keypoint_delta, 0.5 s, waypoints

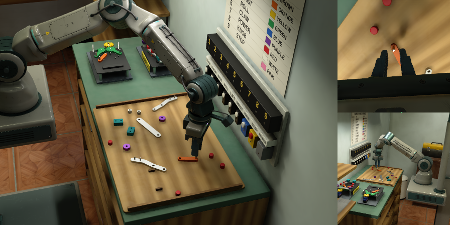R 120 983 1116, 0 100 0, -36 0 -93, 21. Base. Camera 1038, 2 60 80, 100 -3 0

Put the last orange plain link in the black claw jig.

R501526501500500498500499498
